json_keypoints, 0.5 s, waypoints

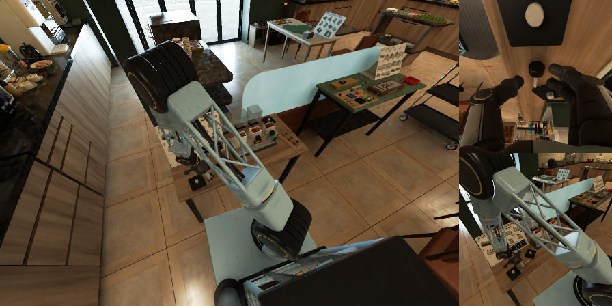R 518 157 66, 5 -37 -93, 99 11 1, 45, tips 0 -36 176, 30 33 178, 0 33 178, -30 125 157. Base. Camera 11 181 937, 57 -18 -80, -30 -96 0
{"arm": {"points": [511.8, 201.3, 177.5, 485.6, 153.1, 65.8, 550.6, 160.2, 66.7], "thumb": [0.0, -35.6, 175.8], "index": [30.3, 33.1, 178.0], "middle": [0.0, 33.1, 177.9], "ring": [-30.3, 124.9, 156.6]}, "base": [0.0, 0.0, 0.000]}

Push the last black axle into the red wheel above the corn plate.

{"arm": {"points": [498.7, 198.2, 151.4, 485.6, 153.3, 36.1, 550.2, 159.8, 44.8], "thumb": [0.0, -35.5, 175.9], "index": [30.3, 33.3, 177.9], "middle": [0.0, 33.2, 177.9], "ring": [-30.3, 125.0, 156.5]}}
